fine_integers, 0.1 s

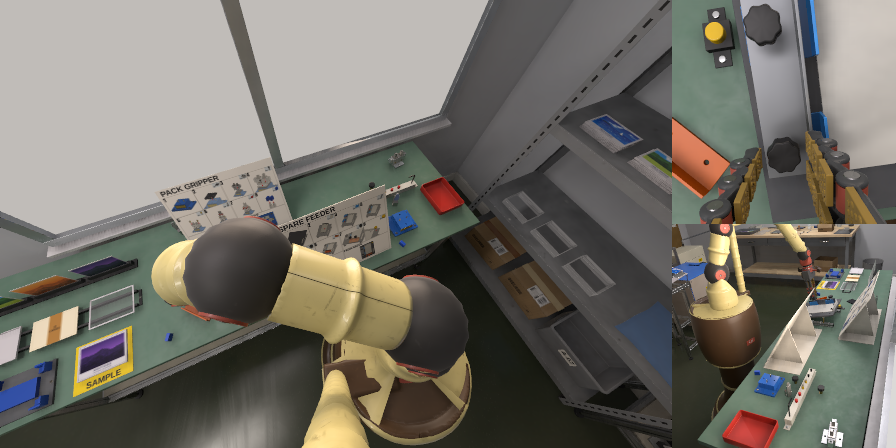R 272 544 114, 20 6 -98, 18 -98 -2, 38. Base. Camera 38 190 947, 47 -7 -88, -13 -99 1
27183,54399,11422,-30729,-2680,-3159,3796,0,0,0

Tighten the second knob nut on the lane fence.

27140,54328,11235,-30107,-8031,-3203,3797,6,-7,0
